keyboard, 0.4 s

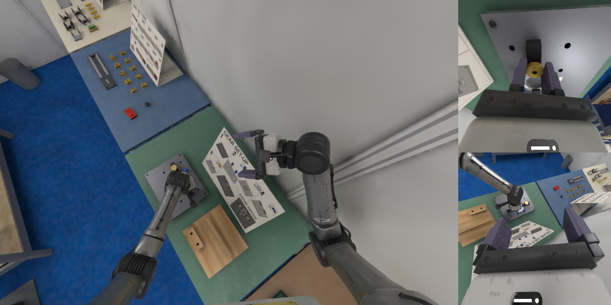R 35 475 179, -87 47 16, -13 -52 85, 94. L -203 920 167, 0 100 0, -93 0 -37, 29. Base. Camera 990, 0 93 36, 100 0 0

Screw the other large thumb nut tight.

L> e47 x29
